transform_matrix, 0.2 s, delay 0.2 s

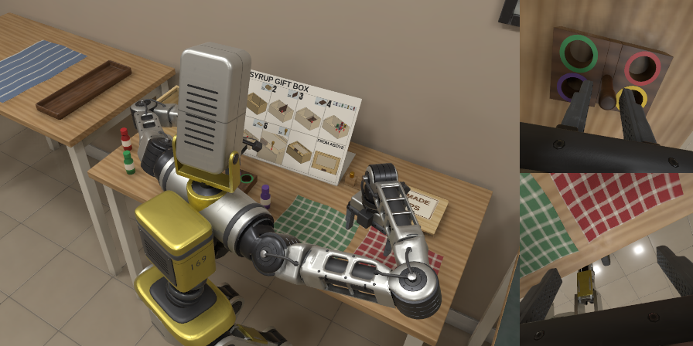R 320 -278 191, 0 0 -100, 0 -100 0, 110. L 308 243 72, 0 0 -100, -95 -31 0, 32. Base. Camera -434 -689 1150, 50 54 -67, 73 -68 0
right matrix: 1.000 -0.001 0.002 0.320 -0.001 -1.000 -0.002 -0.278 0.002 0.002 -1.000 0.191; gripper: 0.110
left matrix: 0.312 -0.950 -0.002 0.308 -0.950 -0.312 -0.003 0.243 0.002 0.003 -1.000 0.072; gripper: 0.032
base: 0.000 0.000 0.000

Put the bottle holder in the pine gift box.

left matrix: 0.312 -0.950 0.001 0.308 -0.950 -0.312 -0.003 0.242 0.003 0.000 -1.000 0.062
